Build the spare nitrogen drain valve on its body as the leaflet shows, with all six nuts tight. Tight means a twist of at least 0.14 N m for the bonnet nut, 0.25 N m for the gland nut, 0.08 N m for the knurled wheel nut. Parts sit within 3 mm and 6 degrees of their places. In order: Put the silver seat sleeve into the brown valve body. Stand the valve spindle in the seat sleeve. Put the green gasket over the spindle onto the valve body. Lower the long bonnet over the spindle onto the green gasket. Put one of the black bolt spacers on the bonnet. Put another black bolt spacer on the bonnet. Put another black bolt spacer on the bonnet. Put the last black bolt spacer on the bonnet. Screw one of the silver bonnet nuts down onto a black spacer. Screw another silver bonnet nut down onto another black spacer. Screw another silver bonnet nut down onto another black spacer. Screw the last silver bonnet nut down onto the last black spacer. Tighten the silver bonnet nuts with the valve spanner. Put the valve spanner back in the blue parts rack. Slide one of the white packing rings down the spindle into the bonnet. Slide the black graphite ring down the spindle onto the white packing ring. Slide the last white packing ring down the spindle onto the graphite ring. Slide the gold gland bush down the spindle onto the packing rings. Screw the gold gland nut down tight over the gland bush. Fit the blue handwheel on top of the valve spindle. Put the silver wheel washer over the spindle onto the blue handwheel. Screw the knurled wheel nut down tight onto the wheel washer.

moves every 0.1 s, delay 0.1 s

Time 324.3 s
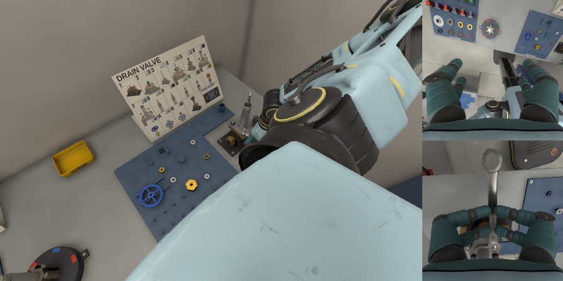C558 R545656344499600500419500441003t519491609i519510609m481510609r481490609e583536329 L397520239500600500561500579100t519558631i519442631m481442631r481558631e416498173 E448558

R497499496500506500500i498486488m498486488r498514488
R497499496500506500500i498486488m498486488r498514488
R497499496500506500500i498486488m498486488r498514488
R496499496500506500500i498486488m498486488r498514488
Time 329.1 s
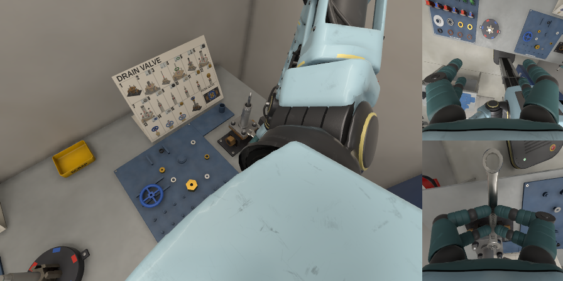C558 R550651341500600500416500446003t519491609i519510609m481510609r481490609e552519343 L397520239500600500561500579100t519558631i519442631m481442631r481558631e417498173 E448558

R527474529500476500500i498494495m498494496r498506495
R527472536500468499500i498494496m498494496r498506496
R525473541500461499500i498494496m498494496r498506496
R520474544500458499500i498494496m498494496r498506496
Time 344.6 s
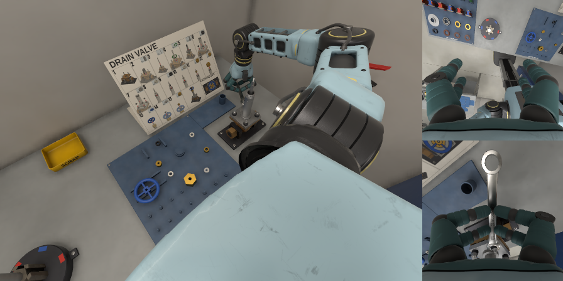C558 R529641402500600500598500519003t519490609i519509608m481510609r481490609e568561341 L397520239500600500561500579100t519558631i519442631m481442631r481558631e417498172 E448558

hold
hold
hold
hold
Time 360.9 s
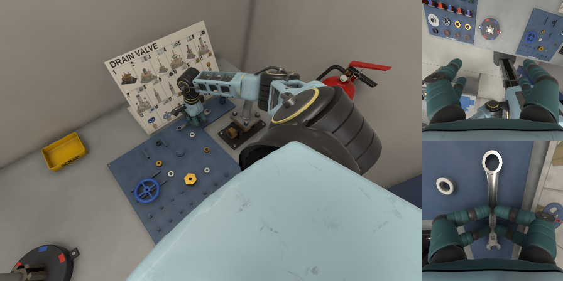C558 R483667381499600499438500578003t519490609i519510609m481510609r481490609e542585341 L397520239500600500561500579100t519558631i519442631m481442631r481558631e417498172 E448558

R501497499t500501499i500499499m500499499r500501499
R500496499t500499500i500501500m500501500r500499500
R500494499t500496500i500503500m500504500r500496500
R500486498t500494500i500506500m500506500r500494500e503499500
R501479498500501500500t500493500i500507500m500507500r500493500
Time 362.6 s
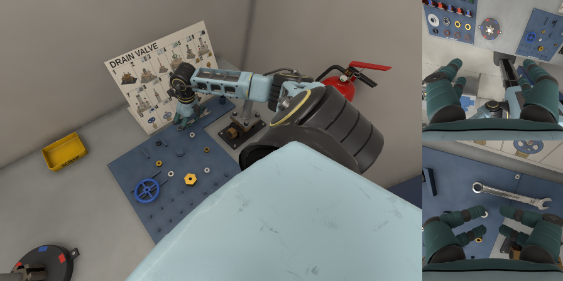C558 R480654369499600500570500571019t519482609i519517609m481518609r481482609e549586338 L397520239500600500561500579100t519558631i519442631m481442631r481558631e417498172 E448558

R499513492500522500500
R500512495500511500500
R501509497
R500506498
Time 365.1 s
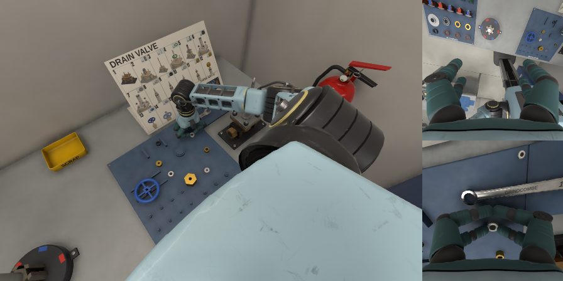C558 R479666366500600500586500551000t519494609i519508609m481515609r481486609e547591335 L397520239500600500561500579100t519558631i519442631m481442631r481558631e417498173 E448558

Rt500500498i500499498m500497499r500503499
Rm500497499r500503499
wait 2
R501490499
R502479500
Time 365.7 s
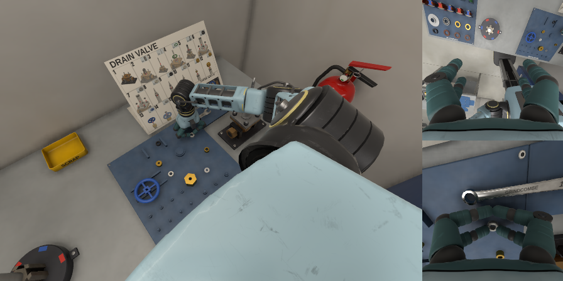C558 R479665366500600500586500551000t519493608i519507608m481513608r481487608e547591335 L397520239500600500561500579100t519558631i519442631m481442631r481558631e417498173 E448558

R507465502
R513454503
R520443504
R525435505e528467510
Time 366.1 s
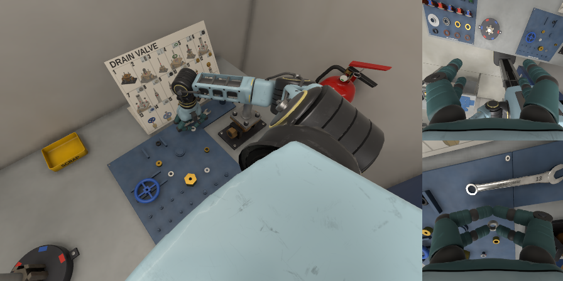C558 R483651367499600501586500551000t519493608i519507608m481513608r481488608e554584339 L397520239500600500561500579100t519558631i519442631m481442631r481558631e417498172 E448558

R529431506e530461509
R532430506e530455507
R535431506e531440506
R536432505
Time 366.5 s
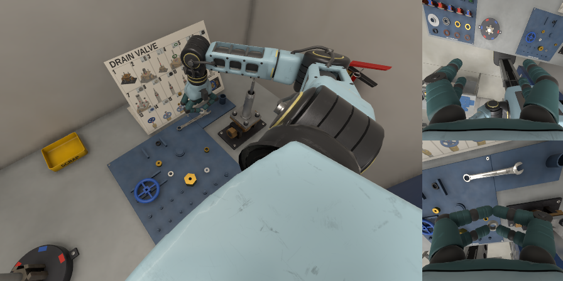C558 R493626370499600501586500551000t519493608i519507608m481513608r481488608e565567341 L397520239500600500561500579100t519558631i519442631m481442631r481558631e417498172 E448558

R535437502e520387497
R533441501e512389486
R536443501e511411474
R540443502t500501500
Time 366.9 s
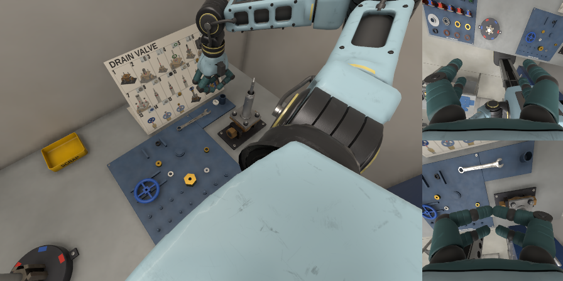C558 R505605371500600501586500551000t519493608i519507608m481512608r481489608e572529337 L397520239500600500561500579100t519558631i519442631m481442631r481558631e417498173 E448558

R544448502t500503501i500497501m500497501r500503501
R545456502499501500500m500496502
R543469504m500496501r500504501
R540482505m500496500r500504501
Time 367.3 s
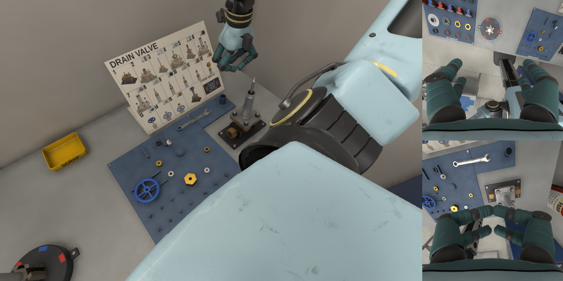C558 R520589372499600501586501550000t519494610i519507610m481509609r481491608e578516325 L397520239500600500561500579100t519558631i519442631m481442631r481558631e417499173 E448558

R534496506m500495500r500504501
R527508506t500503498i500496497m500498499r500501499
R519514504m500498498r500501498
R510515502
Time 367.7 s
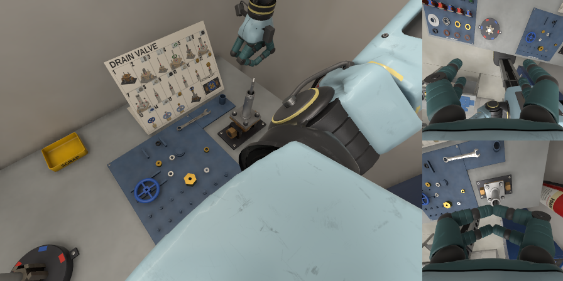C558 R530591374499600500586501550000t519495610i519507610m481507609r481493609e581515320 L397520239500600500561500579100t519558631i519442631m481442631r481558631e417498173 E448558

R504512500
R501508499t500502498
R500504498
Ri500497497
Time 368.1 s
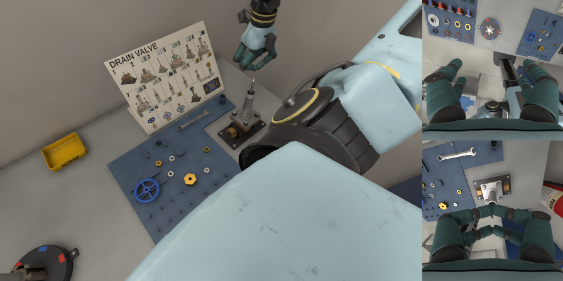C558 R531594375500600500586501550000t519495610i519507610m481506608r481493608e581515321 L397520239500600500561500579100t519558631i519442631m481442631r481558631e417498173 E448558

Rt500501498
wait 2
Ri500498498
Rt500499501i500500501m500500502r500500502
Rt500487514i500512514m500512515r500488515
Rt500464524i500536524m500535524r500465524
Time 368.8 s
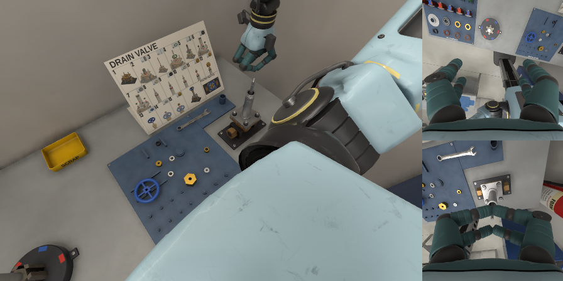C558 R531594375500600500587500550000t519492612i519508612m481508612r481491611e581515321 L397520239500600500561500579100t519558631i519442631m481442631r481558631e417498173 E448558

Rt500448520i500554521m500552521r500449521
Rt500453509i500550511m500549511r500452511
hold
Rt500487498i500516497m500517498r500484498
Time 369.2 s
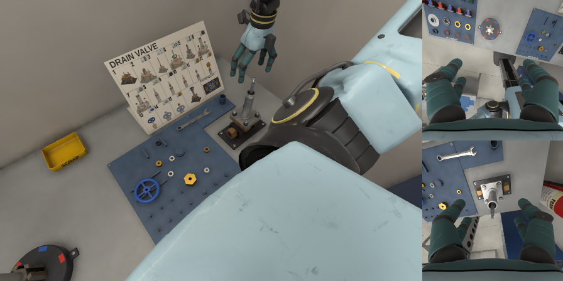C558 R531594375500600500586500550106t519438632i519560633m481559633r481441633e581515321 L397520239500600500561500579100t519558631i519442631m481442631r481558631e417498173 E448558

Rm500507498r500492498
Rr500496499
Re503506501
Ri500500499e508516502
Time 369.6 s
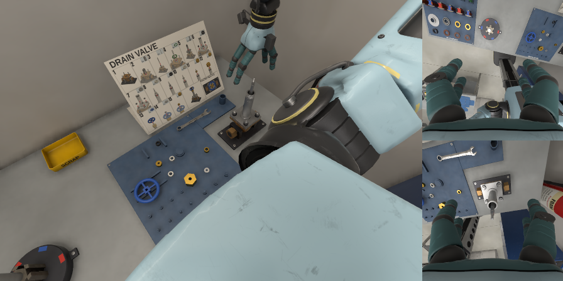C558 R531594375500600500587500550112t519433631i519566631m481566631r481434631e581516321 L397520239500600500561500579100t519558631i519442631m481442631r481558631e417498173 E448558

Rt500501500e512525503
Re513530504
Re512530504
Re509527504
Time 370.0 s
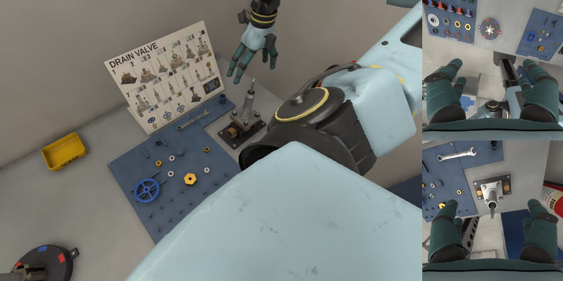C558 R531594375499600500587501550112t519434631i519566631m481566631r481434631e585525322 L397520239500600500561500579100t519558631i519442631m481442631r481558631e417498173 E448558

hold
hold
hold
R500498498i500498501m500499500r500501500
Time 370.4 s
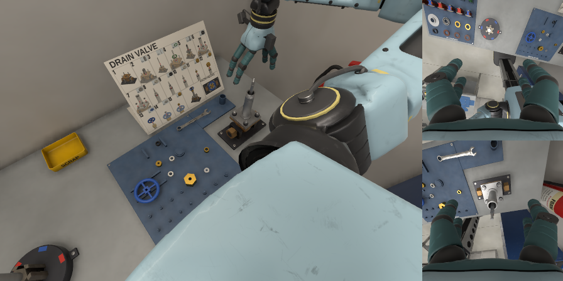C558 R531594375499600500587500550112t519434631i519566631m481566631r481434631e587529322 L397520239500600500561500579100t519558631i519442631m481442631r481558631e417498173 E448558

R498492495t500512500i500487501m500488500r500512500
R493486490
R484484481i500488500m500489500r500511500
R475487472t500509499i500490499m500489499r500510499
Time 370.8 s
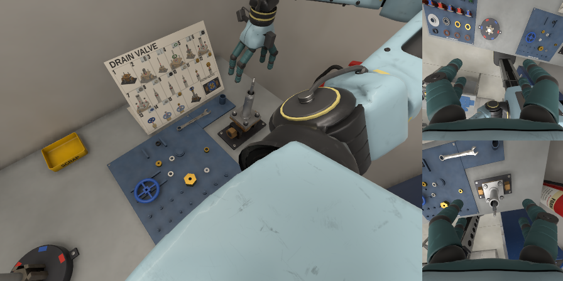C558 R529591372500600500587500550092t519446632i519554632m481555631r481445631e587529322 L397520239500600500561500579100t519558631i519442631m481442631r481558631e416498173 E448558

R466496464500501500500t500510500i500490500m500489500r500511500e496506508
R460507461500504500500t500511500i500489500m500489500r500511500e493510514
R456522461500508501500t500511500i500489500m500488500r500512500e486515522
R454534463500512501500t500511500i500489500m500488500r500511500
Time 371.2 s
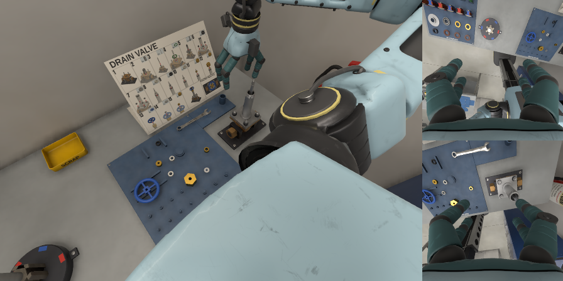C558 R515592360500600501589499546069t519458632i519543632m481543631r481456631e584531327 L397520239500600500561500579100t519558631i519442631m481442631r481558631e417498173 E448558

R453545465501515501500t500511500i500489500m500488500r500511500
R453551467501518502500t500512500i500489500m500488500r500512500
R454554467502519502500t500512500i500488500m500488500r500512500
R454555467502520502500t500508500i500488500m500489500r500512500
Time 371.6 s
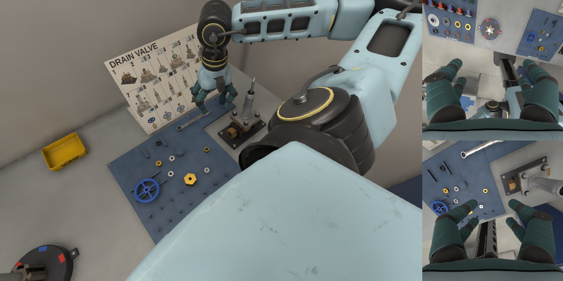C558 R499610348500600502596499527043t519471632i519531632m481530631r481469631e574543339 L397520239500600500561500579100t519558631i519442631m481442631r481558631e417498173 E448558

R454555467502519501500t500506500i500494500m500494500r500505500
R454555467502518501500i500495500m500496500r500506500
R455555467502514501500t500505498i500494498m500494498r500505498
R456554467502510501500t500501500i500498500m500498500r500503500e450555501
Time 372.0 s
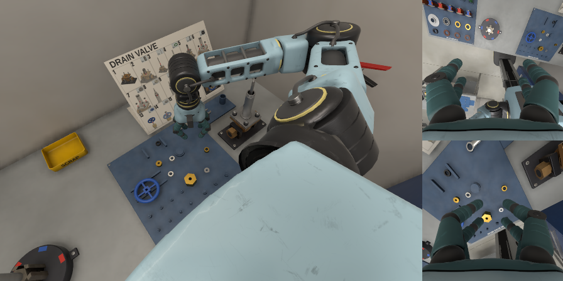C558 R483629337500600504600499506029t519478631i519523631m481523631r481477631e558565345 L397520239500600500561500579100t519558631i519442631m481442631r481558631e417498173 E448558

R460551470502506501500i500499500r500501500
R465546473
R472540478m500501500
R478534482
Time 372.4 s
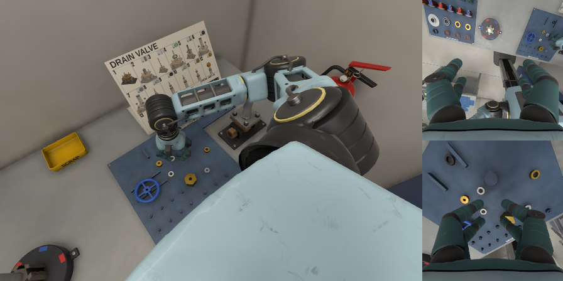C558 R469646327501600505600499500028t519478631i519522631m481522631r481478631e543581343 L397521239500600500561500579100t519558631i519442631m481442631r481558631e417499173 E448558

R486526488
R492519493
R497512497
R499507498
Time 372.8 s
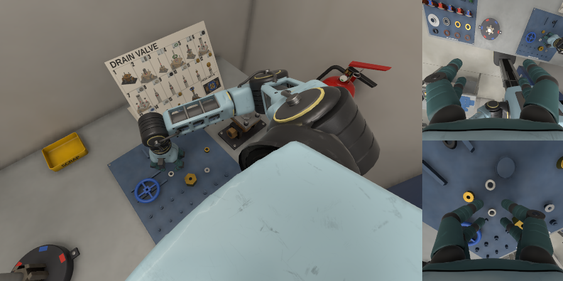C558 R465654324500600505600500500028t519478632i519522631m481522631r481478631e538586341 L397521239500600500561500579100t519558631i519442631m481442631r481558631e417499173 E448558

hold
hold
hold
R501508500
R501516500
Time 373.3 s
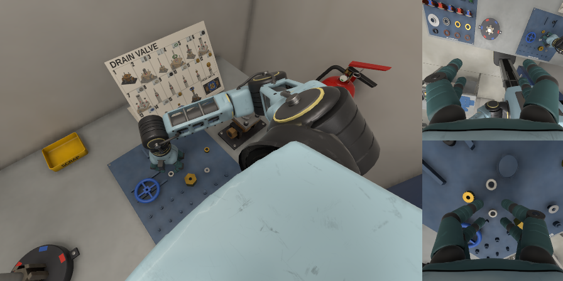C558 R465655324500600506600500500028t519478632i519522631m481522631r481478631e538586340 L397521239500600500561500579100t519558631i519442631m481442631r481558631e417499173 E448558

R501520499
R501517499
R500510499
hold
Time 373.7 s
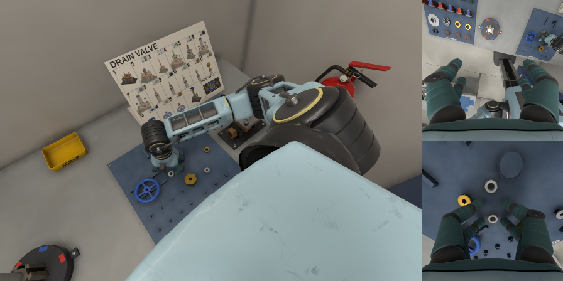C558 R465662324500600506600500500028t519478632i519522631m481522631r481478631e537588339 L397521239500600500561500579100t519558631i519442631m481442631r481558631e417499173 E448558

hold
hold
hold
R501501499500500500500t500506499i500494499m500496500r500505500
hold
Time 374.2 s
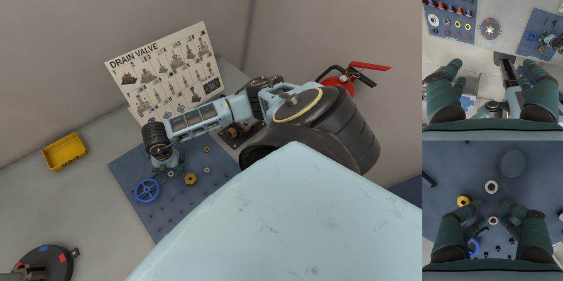C558 R465662324500600505600500500027t519479631i519521631m481522631r481479631e537588339 L397521239500600500561500579100t519558631i519442631m481442631r481558631e417499173 E448558

Rt500506500i500494500
Rt500505500i500495500m500496500r500505500
Rt500504500i500496500m500496500r500505500
Rt500505500i500495500m500496500
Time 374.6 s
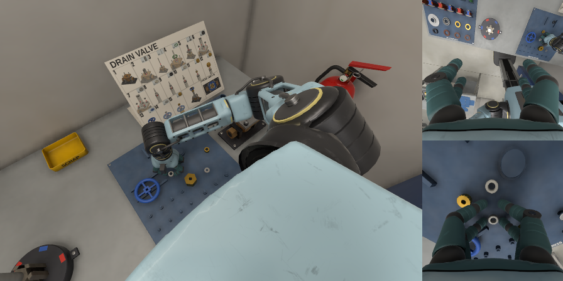C558 R465662324500600505600500500013t519486631i519515631m481518631r481483631e537588339 L397521239500600500561500579100t519558631i519442631m481442631r481558631e417499173 E448558

Rt500505500i500495500m500496500r500505500
Rt500505500m500501500r500499500
Rt500505500i500495500m500501500r500499500
Rt500505500i500495500
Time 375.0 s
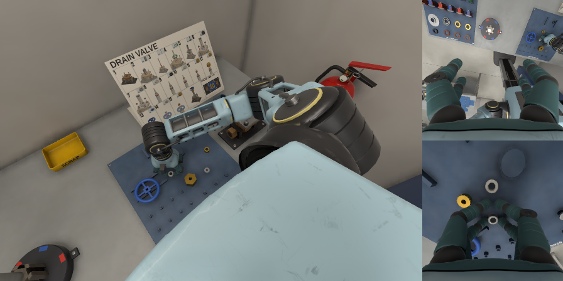C558 R465662324500600505600500500002t519491631i519510631m481517631r481484631e537588339 L397521239500600500561500579100t519558631i519442631m481442631r481558631e417499173 E448558

Rt500504500
Rt500501500i500499500m500499500r500501500
Rt500503498i500495497m500495498r500506498
Rt500506496i500489494m500489496r500512496
Rt500510495i500485492m500484494r500517494
Rt500503498i500495497m500494498r500507498
Rt500501499i500498499m500497499r500503499
hold
Rt500501500
hold
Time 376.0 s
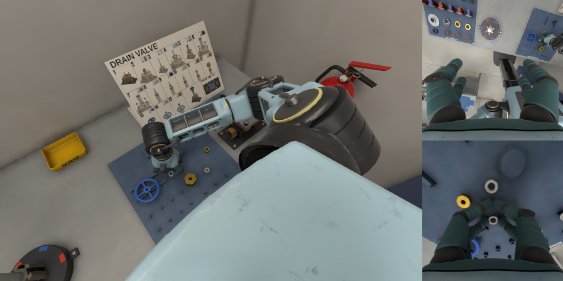C558 R465662324500600505600500500000t519494631i519507630m481517630r481485630e537588339 L397521239500600500561500579100t519558631i519442631m481442631r481558631e417499173 E448558

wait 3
R501499500
R501497500t500502499
R501495500
R501493500i500497499
R501492500
R501492500
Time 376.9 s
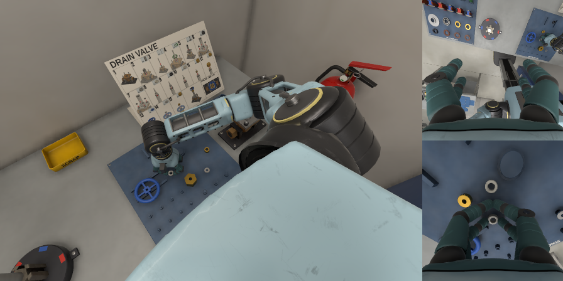C558 R465660324500600505600500500000t519494630i519507630m481517630r481485630e537587340 L397521239500600500561500579100t519558631i519442631m481442631r481558631e417499173 E448558

R500494499
hold
hold
R501499500
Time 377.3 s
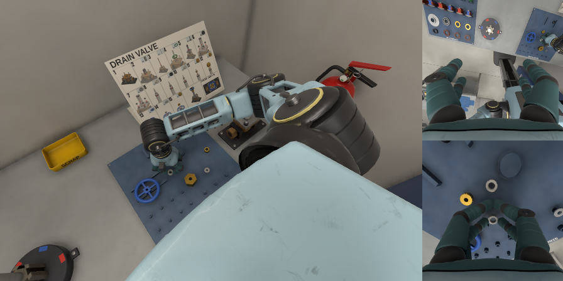C558 R465658324500600505600500500000t519494630i519507630m481517630r481485630e537587340 L397521239500600500561500579100t519558631i519442631m481442631r481558631e417499173 E448558

hold
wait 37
R503491501
R507481503
R515470508
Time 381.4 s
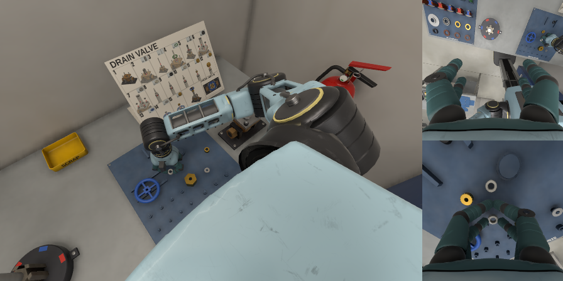C558 R466656325500600506600500500000t519494630i519507630m481517630r481485630e539586341 L397521239500600500561500579100t519558631i519442631m481442631r481558631e417499173 E448558

R522463513
R527458518
R529455520
R530455521
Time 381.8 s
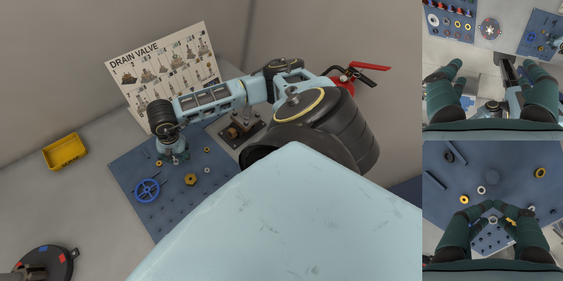C558 R474642330499600506600501500000t519494630i519507630m481517630r481485630e548576344 L397521239500600500561500579100t519558631i519442631m481442631r481558631e417499172 E448558

R531455521
R532456521
R532456521
R533456522
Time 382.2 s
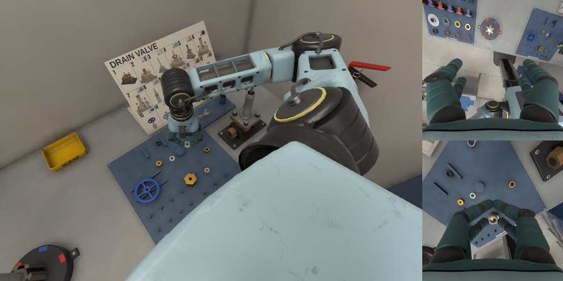C558 R485626338499600506600501500000t519494630i519507630m481517630r481485630e560562345 L397521239500600500561500579100t519558631i519442631m481442631r481558631e417499172 E448558

R533456522
R533456523
R532456523
R532457523500500500500
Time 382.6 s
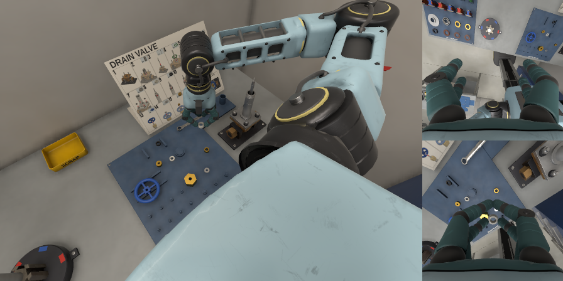C558 R496611346499600506600501500000t519494630i519507630m481517630r481485630e572546340 L397521239500600500561500579100t519558631i519442631m481442631r481558631e417499173 E448558

R533458524
R534459524e525471473
R535459525e523478473
R536461526
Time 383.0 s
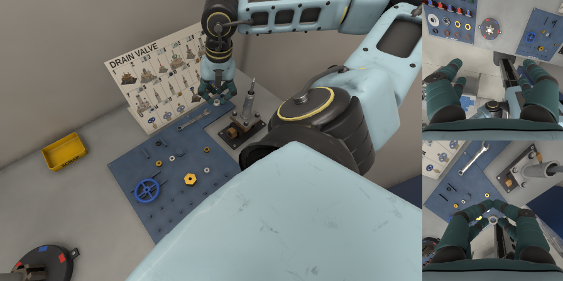C558 R508596355499600506600501500000t519494630i519507630m481517630r481485630e582534330 L397520239500600500561500579100t519558631i519442631m481442631r481558631e417498173 E448558

R537464527
R539470528
R540476529
R540487528
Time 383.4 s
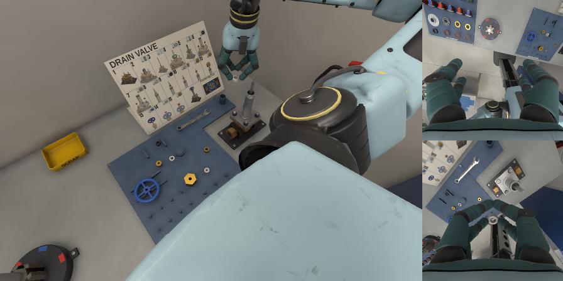C558 R521585365499600505600501501000t519494630i519507630m481517630r481485630e587529322 L397521239500600500561500579100t519558631i519442631m481442631r481558631e417498173 E448558

R537497526
R530508520
R522514515
R512516507
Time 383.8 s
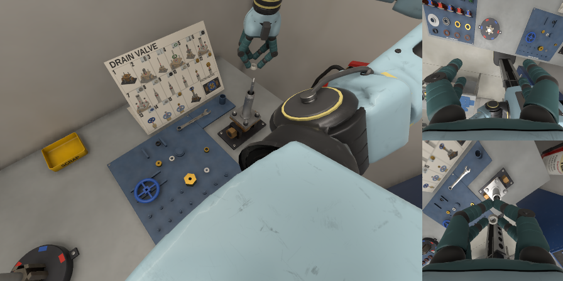C558 R532586374499600505600501500000t519494630i519507630m481517630r481485630e589527319 L397520239500600500561500579100t519558631i519442631m481442631r481558631e416498173 E448558

R506514503
R502510499
R500506498
hold
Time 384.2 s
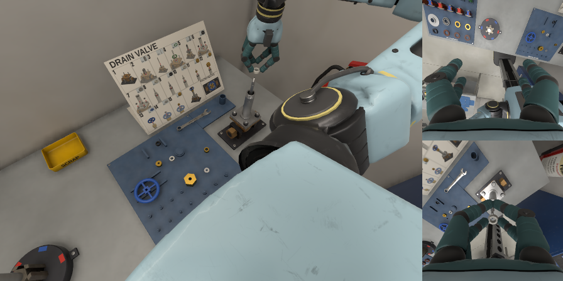C558 R534590375499600505600501500000t519494630i519507630m481517630r481485630e589527319 L397521239500600500561500579100t519558631i519442631m481442631r481558631e417498173 E448558

hold
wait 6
R500504497
R500509496
R500511496
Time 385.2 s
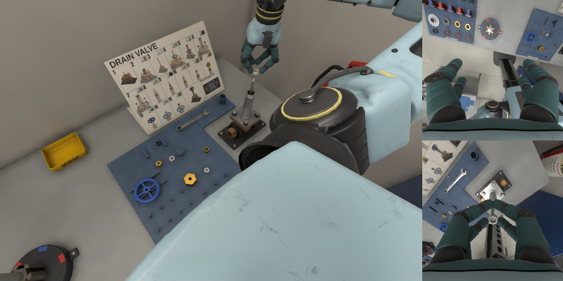C558 R533591374499600506600501500000t519494630i519507630m481517630r481485630e589527319 L397521239500600500561500579100t519558631i519442631m481442631r481558631e417498173 E448558

R500511497
R500513498
R500516499
R500520499e500507504
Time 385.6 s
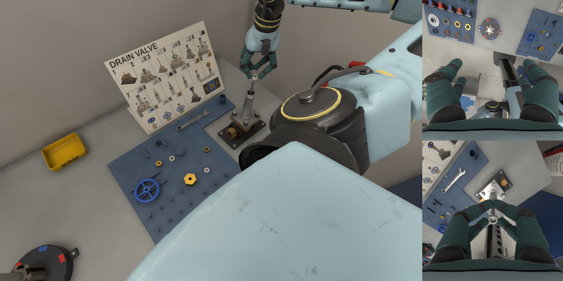C558 R533596374499600506600501500000t519494630i519507630m481517630r481485630e588527319 L397521239500600500561500579100t519558631i519442631m481442631r481558631e417498173 E448558

R500522499e499506505
R500522499
R501520499
R500517499
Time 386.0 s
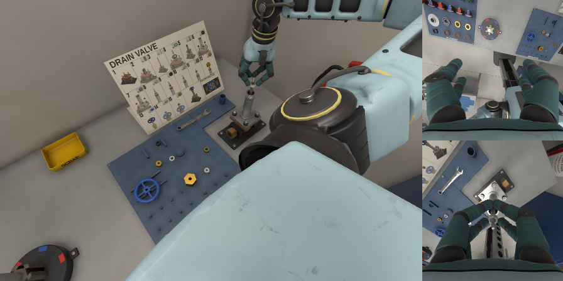C558 R533604374499600505600501500000t519494630i519507630m481517630r481485630e588529321 L397521239500600500561500579100t519558631i519442631m481442631r481558631e417498173 E448558

R500514498
R500510498
R500507498
R501504499
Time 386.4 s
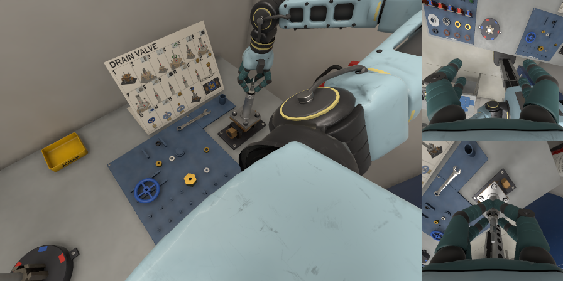C558 R533609374499600505600501500000t519494630i519507630m481517630r481485630e587530322 L397521239500600500561500579100t519558631i519442631m481442631r481558631e417498173 E448558

R501501499
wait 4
R500499498
hold
hold
R500499499
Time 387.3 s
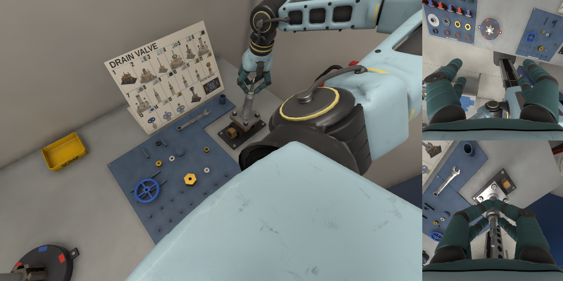C558 R533610374499600506600501500000t519494630i519507630m481517630r481485630e587530322 L397521239500600500561500579100t519558631i519442631m481442631r481558631e417498173 E448558

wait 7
R500497498t500500499i500498499r500503499
R500495498t500494500i500505500m500500501r500499500
R500487498t500487501i500512501m500504501r500495501
R501479499t500485501i500514501m500505501r500494501
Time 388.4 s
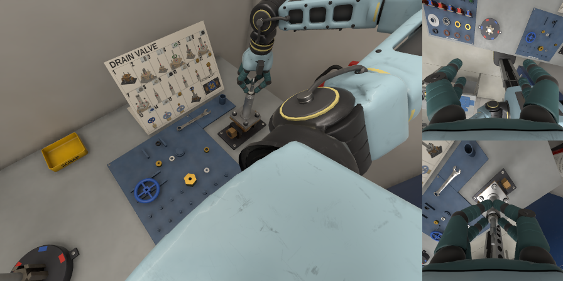C558 R533608374499600506600501500006t519489630i519511630m481518631r481483631e587529322 L397521239500600500561500579100t519558631i519442631m481442631r481558631e417498173 E448558

R500468499r500494500
R500461499t500495500
R499460498i500503500r500498500
R497464497
